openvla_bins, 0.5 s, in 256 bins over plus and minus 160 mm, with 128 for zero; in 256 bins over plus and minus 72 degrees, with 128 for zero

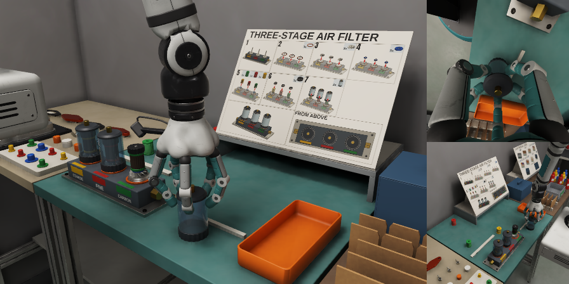R -39 98 669, 3 94 33, 97 -11 22, 52, tips 0 -33 146, 32 -10 146, 20 28 147, -20 28 147, -32 -11 146. Base. Camera 391, -3 -94 -33

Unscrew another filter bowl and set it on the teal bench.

128 114 124 128 128 128 100 128 122 128 134 125 128 132 133 128 124 132 128 123 126 128 128 128 128
